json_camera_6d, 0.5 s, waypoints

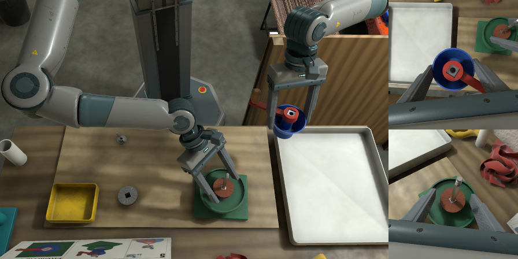R 84 160 895, 46 75 49, -66 65 -38, 80. L 251 -24 852, 5 76 64, -98 16 -11, 90. Base. Camera 958, 2 -49 -87
{"right": {"position": [0.084, 0.160, 0.895], "rotation": [0.599, 0.147, -0.787, -0.658, 0.651, -0.379], "gripper": 0.080}, "left": {"position": [0.251, -0.024, 0.852], "rotation": [0.190, 0.626, -0.756, -0.981, 0.159, -0.114], "gripper": 0.090}, "base": [0.000, 0.000, 0.000]}

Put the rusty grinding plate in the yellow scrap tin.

{"right": {"position": [0.083, 0.160, 0.894], "rotation": [0.599, 0.147, -0.787, -0.658, 0.650, -0.379], "gripper": 0.040}, "left": {"position": [0.250, -0.026, 0.851], "rotation": [0.191, 0.626, -0.756, -0.981, 0.159, -0.116], "gripper": 0.080}, "base": [0.000, 0.000, 0.000]}
